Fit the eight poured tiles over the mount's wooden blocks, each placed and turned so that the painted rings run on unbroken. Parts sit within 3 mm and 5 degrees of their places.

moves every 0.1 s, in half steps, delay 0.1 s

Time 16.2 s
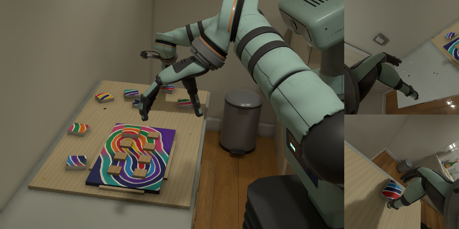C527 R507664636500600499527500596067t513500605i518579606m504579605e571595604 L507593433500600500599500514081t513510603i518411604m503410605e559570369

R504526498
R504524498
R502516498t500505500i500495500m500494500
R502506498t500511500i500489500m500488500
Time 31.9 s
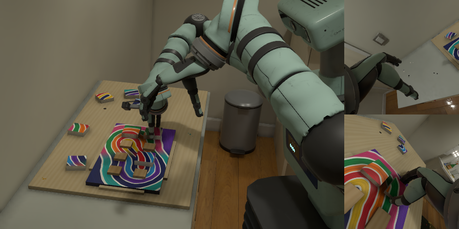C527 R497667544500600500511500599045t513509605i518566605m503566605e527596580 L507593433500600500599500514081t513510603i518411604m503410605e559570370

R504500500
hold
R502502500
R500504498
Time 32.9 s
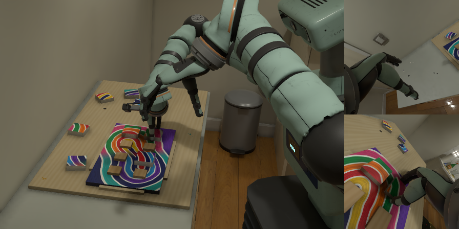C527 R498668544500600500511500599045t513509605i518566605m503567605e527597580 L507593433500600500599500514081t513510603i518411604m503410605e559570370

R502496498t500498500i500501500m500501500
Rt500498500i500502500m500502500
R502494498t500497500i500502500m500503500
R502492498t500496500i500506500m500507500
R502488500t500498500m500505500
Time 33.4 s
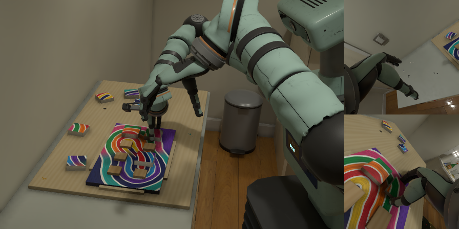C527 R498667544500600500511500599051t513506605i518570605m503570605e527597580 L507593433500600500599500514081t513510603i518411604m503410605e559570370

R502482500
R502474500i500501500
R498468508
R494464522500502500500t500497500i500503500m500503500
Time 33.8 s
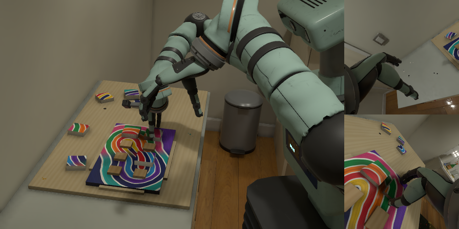C527 R498664544500600500511500599058t513504605i518574605m503574605e528595580 L507593433500600500599500514081t513510603i518411604m503410605e559570370

R491472554500504500500t500496500i500505500m500505500
R486484590500504500500t500496500i500504500
R478490614500506500500
R476494628502506500500
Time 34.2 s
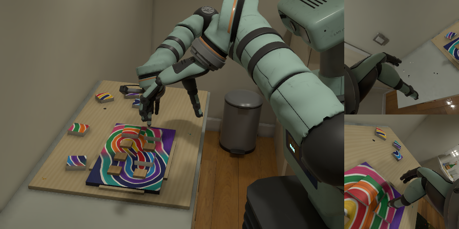C527 R495659556501600499513501599065t513501605i518578605m503578605e536592587 L507593432500600500599500514081t513510603i518411604m503410605e559570370

R474498632502506502500
R474500630502506502500
R478506620502506502500
R482512604502506502500
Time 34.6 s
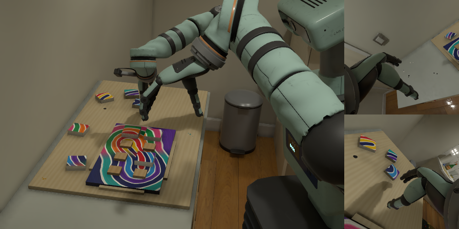C527 R489659585501600499518501598067t513500605i518579605m503579605e547593595 L507593433500600500599500514081t513510603i518411604m503410605e559570370

R487516568
R495518532
R498510510
hold
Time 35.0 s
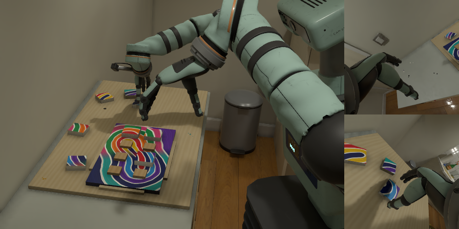C527 R485663601501600499521501598067t513500605i518579605m503579605e549595597 L507593433500600500599500514081t513510603i518411604m503410605e559570370

hold
hold
hold
hold
hold
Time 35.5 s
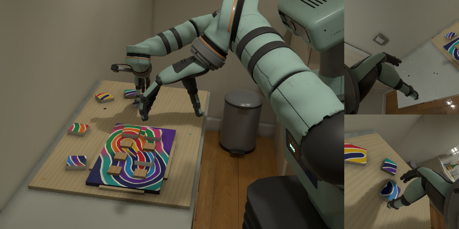C527 R485663601500600500521500598067t513500605i518579605m503579605e549596597 L507593433500600500599500514081t513510603i518411604m503410605e559570370

R502494496
hold
R502496498
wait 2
R502512500
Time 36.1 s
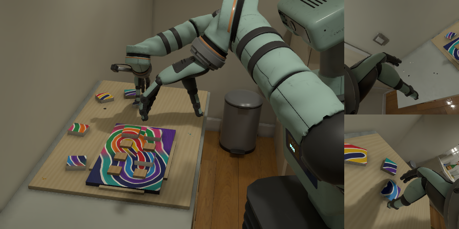C527 R485663601500600500521500598067t513500605i518579605m503579605e548596597 L507593433500600500599500514081t513510603i518411604m503410605e559570370

R502528500500498500500
R502530498
R504522498500498500500t500502500i500498500m500497500
R504512498t500508500i500492500m500492500
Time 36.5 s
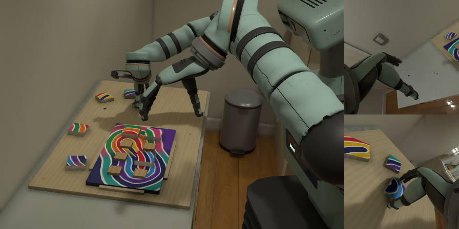C527 R485669601500600500520500598067t513500605i518579605m503579605e547597597 L507593433500600500599500514081t513510603i518411604m503410605e559570370

R502504498t500511500i500488500m500488500
Rt500511500i500489500m500489500
Rt500505500i500498500m500498500
Rt501518498i499490499m500495499
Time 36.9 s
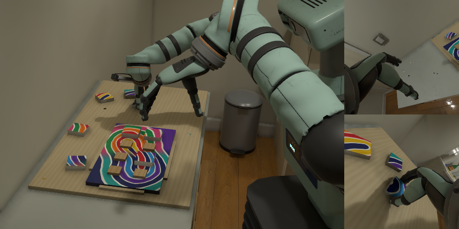C527 R485671601500600500519500598047t513508605i518568606m503568605e547598597 L507593433500600500599500514081t513510603i518411604m503410605e559570370

R502494498t502534491i499480496m500490497
R502486498t503541486i499473493m501485496
R502478498t503538487
R502466498i500472492m501483496
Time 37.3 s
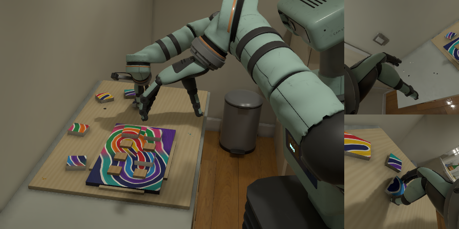C527 R485669601500600500519500598044t513512605i517568605m503569605e547598597 L507593433500600500599500514081t513510603i518411604m503410605e559570370

R502460500t502532491i500477495m500486497
R502472500t502525494i500482497m500489498
Rt501518497i499487499m500492499
Rt501513498i499491499m500494499
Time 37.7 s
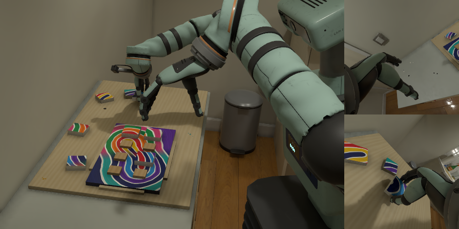C527 R485664601500600499519500598044t513511605i518567605m504568605e548596597 L507593433500600500599500514081t513510603i518411604m503410605e559570370

R502496498t501510499i499493499m500495499
R502494496t501507499i500495499m500496499
R504484486502506500500t501509499i500494499
R503476468502512500500t501516498i500490499m500494499
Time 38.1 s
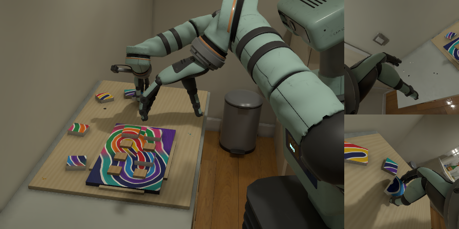C527 R485663601500600500520500598046t513509605i518568605m504568605e548596597 L507593433500600500599500514081t513510603i518411604m503410605e559570370

R503474434500526500500t501526495i499484497m500491498
R502478402500540500500t502533492i499480496m500488498
R504486378500548500500t502532492
R506494366500552500500t502531492
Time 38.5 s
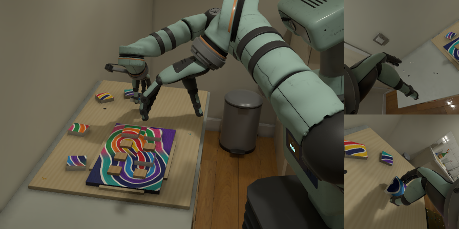C527 R485659584500600500542500591044t513510605i518567605m503567605e542594593 L507593433500600500599500514081t513510603i518411604m503410605e559570370

R508496364500554498500t502528494i500482497m500490498
R510496366498554498500t501525495i500484498m500491498
R510498366498554500500t501521496i500487498m500492498e441516437
R510500366498554500500t501517498i500490499m500494499
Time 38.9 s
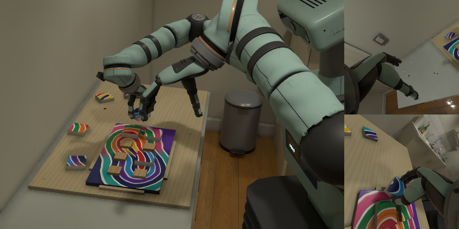C527 R486659558500600501571499570044t513510605i518567605m503567605e527596580 L507593433500600500599500514081t513510603i518411604m503410605e559570370

R512500366498554500500t500513498i500492499m500495499
R512502368498556500500t500512499i500493499
R510500370498554500500
R510498368498554500500t501517498i499490499m500494499
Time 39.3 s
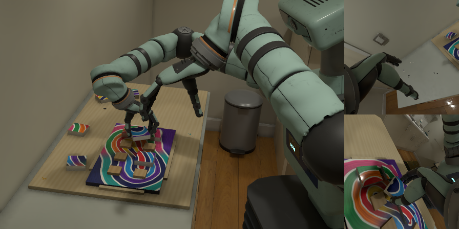C527 R488659525500600501595500530045t513509605i518567605m503568605e517604568 L507593433500600500599500514081t513510603i518411604m503410605e559570370

R510500370498554500500t502524495i499486498m500492498
R510502380498550500500t502528494i499483497m500490498
R508510410498536500500e485562450
R507518444496524500500t502526494
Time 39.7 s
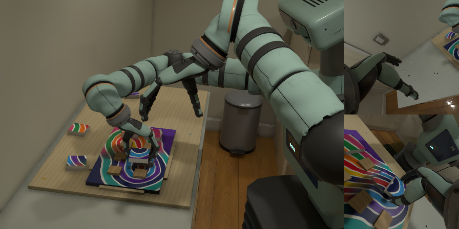C527 R490660498500600502600500493044t513510605i517567605m503568605e510617554 L507593432500600500599500514081t513510603i518411604m503410605e559570370

R504518474496512500500t501524495i500484497m501491498
R502512492498504500500t501522496i500486498m501492498
R502506500t501520496i500487498
Rt501519497i500488498m500493498
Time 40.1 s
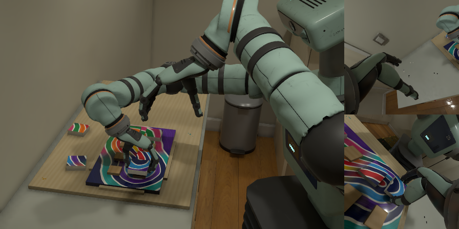C527 R490664492500600501599500485044t513510605i518567605m504568605e509624550 L507593433500600500599500514081t513510603i518411604m503410605e559570370

Rt501518498i500489499m500493499
Rt501517498m500494499
hold
Rt501520497i499488498m500493499
R504498502t501521496i499487498
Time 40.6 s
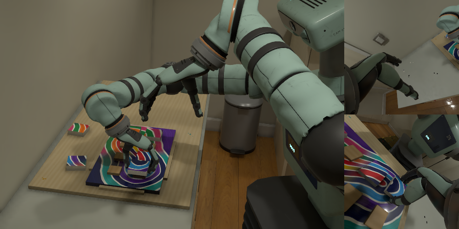C527 R490664492500600500599500485045t513510605i518567606m503568605e510625550 L507593432500600500599500514081t513510603i518411604m503410605e559570370

Rt501522496m500492498
hold
hold
R504506502
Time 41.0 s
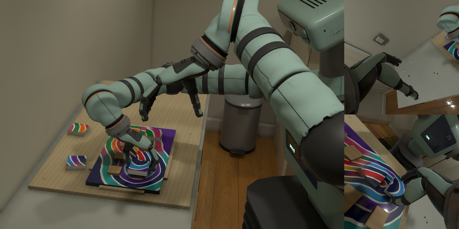C527 R490664492500600500599500485045t513510605i518567605m503567605e510625550 L507593433500600500599500514081t513510603i518411604m503410605e559570370

R506512502
R506510502
R506506502i500486498
R502502502
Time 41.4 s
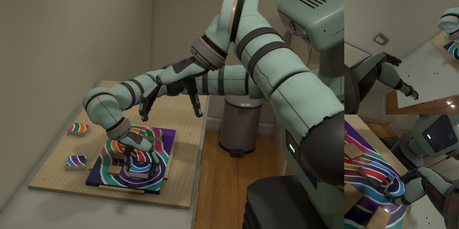C527 R491666493500600500599500485045t513510605i518567605m503567605e510626551 L507593433500600500599500514081t513510603i518411604m503410605e559570370

R498500502500498500500
R498500498
R500500496
R502500496
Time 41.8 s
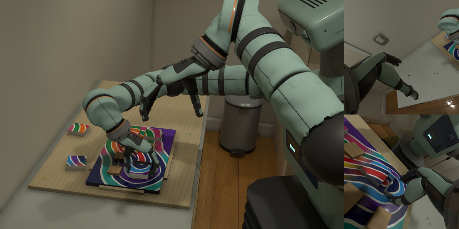C527 R490667493501600500599499486045t513510605i518567606m503568605e510627550 L507593432500600500599500514081t513510603i518411604m503410605e559570370

R506502498
R504504502
R502506502
R502504502
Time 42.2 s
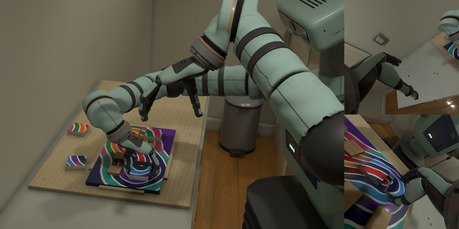C527 R491668492500600500599500486045t513510605i518567606m503568605e510627550 L507593433500600500599500514081t513510603i518411604m503410605e559570370

hold
hold
hold
R500500500t501511499i499493499m500496499
R500496498t500499500i500499500m500499500
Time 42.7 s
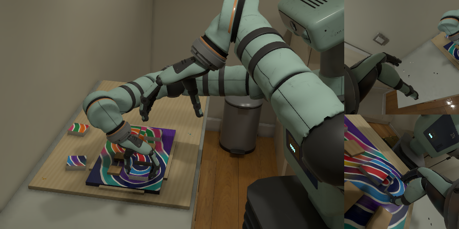C527 R491668492500600500599500486045t513510605i518567605m503568605e510627550 L507593432500600500599500514081t513510603i518411604m503410605e559570370

Ri500501500m500501500
Rt500498500i500501500m500501500
Rt500498500i500502500m500502500
R502496500t500497500i500502500m500503500
R502492500t500495500i500506500m500506500
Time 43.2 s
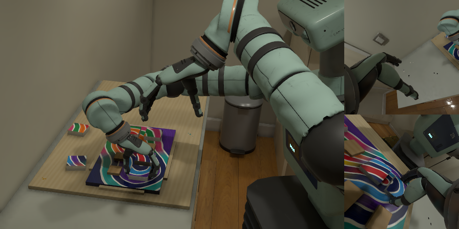C527 R490668492500600500599500486049t513508605i518570605m503570605e510627550 L507593433500600500599500514081t513510603i518411604m503410605e559570370

R502488502t500497500i500504500m500504500
R504482502m500502500
R502474500
R494466502500506500500
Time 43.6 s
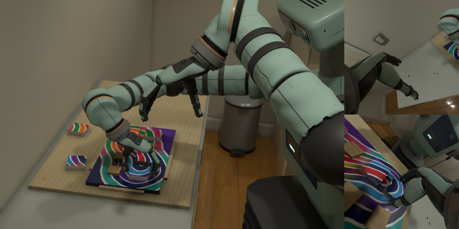C527 R490666492500600500599500486058t513504605i518574606m503574605e510626550 L507593433500600500599500514081t513510603i518411604m503410605e559570370

R484462506500516500500t500497500i499503500m500503500
R458472515500538500500t500495500i499505500m500505500
R432486523500562500500
R416492528500576502500
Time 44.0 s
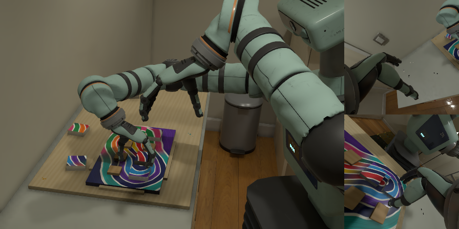C527 R485659494501600500596500471062t513502605i518577606m503577605e510623551 L507593432500600500599500514081t513510603i518411604m503410605e559570370

R407496530502584502500
R403500530500588502500e502520490
R405502530500588502500e500520486
R412510528502582502500
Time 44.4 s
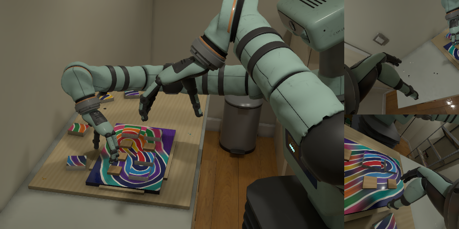C527 R464659500501600500561500421067t513499605i517579606m503579605e510626551 L507593433500600500599500514081t513510603i518411604m503410605e559570370

R424518521502570502500
R448520513500548504500
R474520508500526504500
R492512504
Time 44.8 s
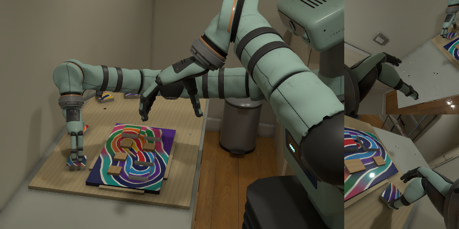C527 R447662505501600500514500401067t513499605i517579606m503579605e510629548 L507593433500600500599500514081t513510603i518411604m503410605e559570370

hold
hold
hold
hold
hold
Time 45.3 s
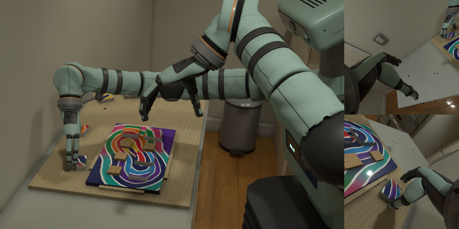C527 R446664505500600500510500400067t513499605i517579606m503579605e510630548 L507593433500600500599500514081t513510603i518411604m503410605e559570370

R506496498
hold
hold
hold
R504514500
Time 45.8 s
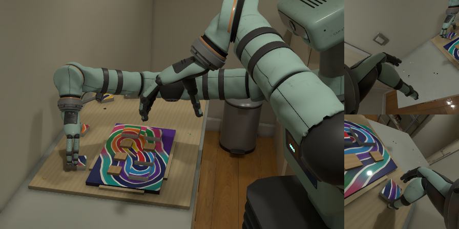C527 R446664505500600500510500400067t513499605i517579606m503579605e510630549 L507593433500600500599500514081t513510603i518411604m503410605e559570370

R506528500
R506528500
R504522500t500502500i500498500m500497500
R504512502t500508500i500493500m500491500
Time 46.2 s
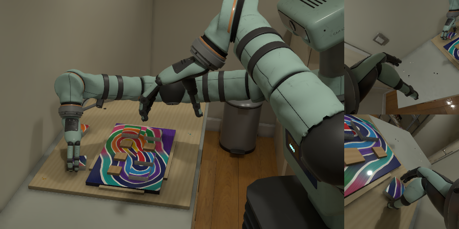C527 R446670505500600500510500401067t513499605i517579606m503579605e511633548 L507593433500600500599500514081t513510603i518411604m503410605e559570370

R504504502t500511500i500489500m500488500
Rt500511500i500489500m500489500
Rt500504500i500498500m500498500
Rt501518498i500490499m500493499
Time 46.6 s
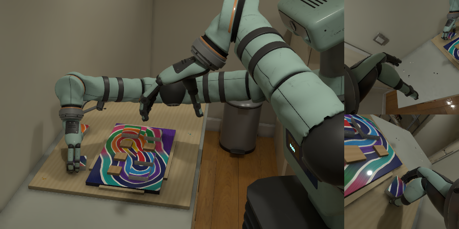C527 R446671505500600500510500401048t513509605i517569606m503570605e511634548 L507593432500600500599500514081t513510603i518411604m503410605e559570370

Rt502533492i500479496m500489498
R504492500t503541486i500472493m500485497
R504482500
R504466500i499472493m501483496
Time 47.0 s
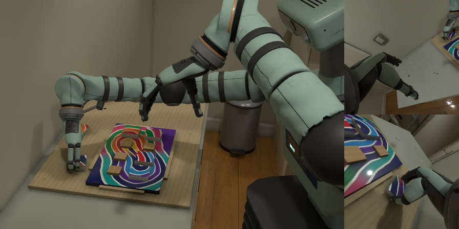C527 R446670505500600500510500400044t513512605i518568605m503569605e511633549 L507593433500600500599500514081t513510603i518411604m503410605e559570370

R504458500t503533490i499476495m501485497
R504470500t502527493i499481496m500488498
Rt501519496i500486498m500491499
Rt501514498i500490499m500493499
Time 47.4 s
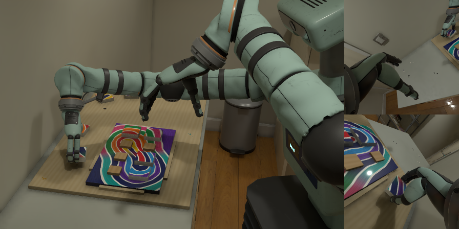C527 R446664505500600500510500400044t513511605i517568605m503568605e510630549 L507593433500600500599500514081t513510603i518411604m503410605e559570370

R504498500t500511498i500493499m500495499
Rt500509499i500495499m500496499
R504494500
R506486500t501514498i500491499m500494499
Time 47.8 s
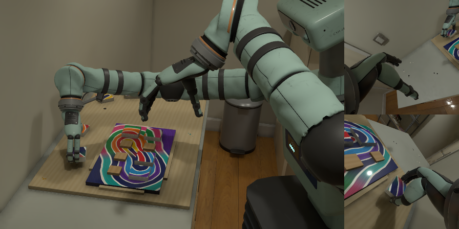C527 R446664505500600500510500400046t513510604i518568605m503568605e510630549 L507593433500600500599500514081t513510603i518411604m503410605e559570370

R508476502t501523496i500486498m500492498
R512474502500496500500t502530493i499481497m500489498
R518478502500490500500t502530493
R522484504500486500500
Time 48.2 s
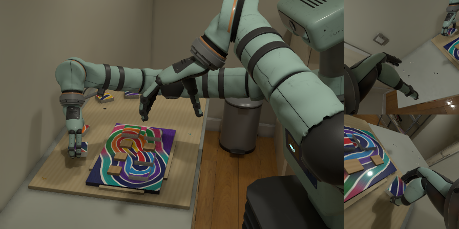C527 R448660505500600500512500401044t513511604i517567605m503568605e510629551 L507593433500600500599500514081t513510603i518411604m503410605e559570370

R524492504500480500500t502528494i500482497m501490498
R526496506500476498500t502526495i500484498m501491498
R526496506500472500500t501522496i500486498m501492498
R526496504498468500500t501519497i500489499m500493499
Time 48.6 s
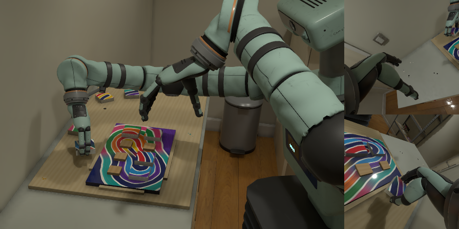C527 R453659506500600501528500404044t513511605i517567605m503568605e511628553 L507593433500600500599500514081t513510603i518411604m503410605e559570370

R524498504500464500500t501516498i500490499m500494499
R524498506500458500500t501515498i500491499
R526496504500454498500t501514498
R526496504500450498500t501518498i500490499
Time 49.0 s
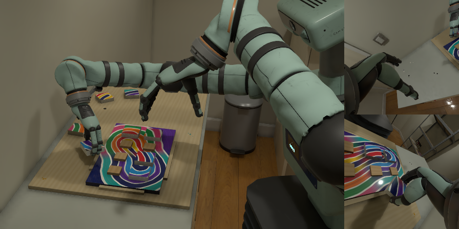C527 R458659507500600500556500417045t513510604i517568606m503568605e510624551 L507593433500600500599500514081t513510603i518411604m503410605e559570370

R526496506500446500500t501521496i500487498m500492498
R526498506502442500500t501523496i500486498
R526498504502436500500t501524495i500485497m501491498
R526496504500432500500
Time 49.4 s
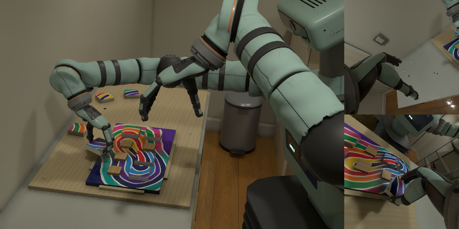C527 R462659508500600500585500448045t513510605i518567606m503568605e508618546 L507593433500600500599500514081t513510603i518411604m503410605e559570370

R526496504500428500500
R526498504500422500500
R526498506500418500500t501522496i499487498e503454472
R528496505500414500500
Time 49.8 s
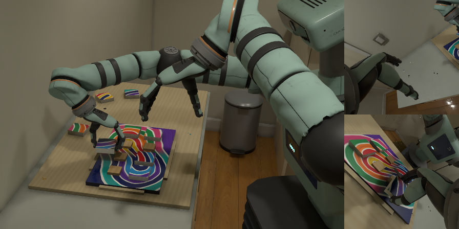C527 R467659509500600500600500503044t513510605i518567605m504568605e507610540 L507593433500600500599500514081t513510603i518411604m503410605e559570370

R528494507500410500500t501521496i499488498m500492498
R526496508500404500500t501520497
R524498506500402500500t501519497i499489499m500493499
R524500506500402500500
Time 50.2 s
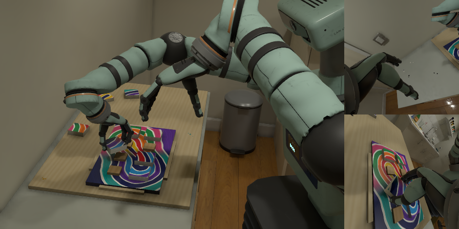C527 R473659511500600499573500568045t513510605i518567605m504568605e509599539 L507593432500600500599500514081t513510603i518411604m503410605e559570370

R522502504500404500500
R518510504500426500500t501520496i500487498m500492498
R512516502500454500500t501522496i500486498
R506516502500480500500m500491498e496516506
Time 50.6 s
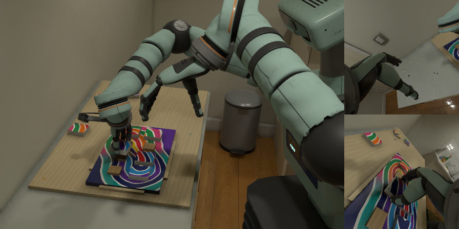C527 R477661512500600500518500598045t513511604i517568605m504568605e511592545 L507593432500600500599500514081t513510603i518411604m503410605e559570370

R502512502500496500500t501523496
R500506500
R502500500t501522496
hold
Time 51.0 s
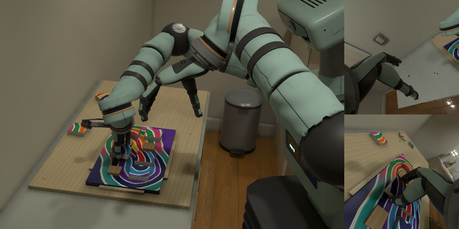C527 R477664512501600500513500599044t513511605i517567605m503568605e511594546 L507593433500600500599500514081t513510603i518411604m503410605e559570370

hold
hold
hold
R500496502
R500496502
